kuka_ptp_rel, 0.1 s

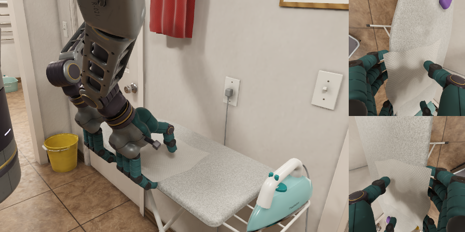R joints 8 85 26 117 -158 48 -79, 545 212 925, 40 39 -83, -59 -58 -56, 107, tips 0 -69 232, 37 66 235, 0 67 235, -37 66 235. L joints 54 76 19 142 19 -90 153, 393 356 923, 38 40 -83, 59 59 55, 106, tips 0 69 232, 37 -66 234, 0 -65 235, -37 -66 235. Torso joints 380. Camera 611 -591 1427, -2 92 -38, 100 4 4

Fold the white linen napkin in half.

R: PTP_REL {A1 -0.28, A2 -0.09, A3 -0.13, A4 0.05, A5 0.63, A6 0.00, A7 -0.14}
R: GRIP(100.0)
R: SET_thumb({thumb_x 0.0, thumb_y 1.4, thumb_z 0.0})
R: SET_index({index_x 0.0, index_y -1.5, index_z 0.0})
R: SET_middle({middle_x 0.0, middle_y 2.2, middle_z -0.5})
R: SET_ring({ring_x 0.0, ring_y -1.6, ring_z 0.0})
L: PTP_REL {A1 -0.13, A2 0.00, A3 -0.09, A4 0.13, A5 0.25, A6 0.19, A7 0.17}
L: GRIP(92.0)
L: SET_thumb({thumb_x 0.0, thumb_y -1.4, thumb_z 0.0})
L: SET_index({index_x 0.0, index_y 1.6, index_z 0.0})
L: SET_middle({middle_x 0.0, middle_y 1.6, middle_z 0.0})
L: SET_ring({ring_x 0.0, ring_y 1.6, ring_z 0.0})
